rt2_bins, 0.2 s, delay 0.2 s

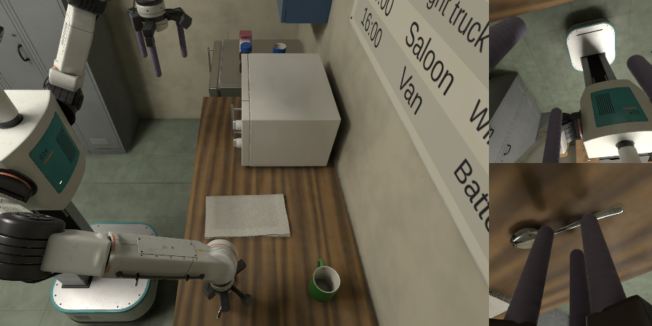R 669 -370 890, 0 0 -100, 17 -99 0, 35. L 501 111 1386, 0 0 -100, 0 -100 0, 116. Camera 725 -676 1842, 1 66 -75, 100 -1 0

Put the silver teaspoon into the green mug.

0 128 128 123 129 127 128 190 128 128 128 128 128 128 0
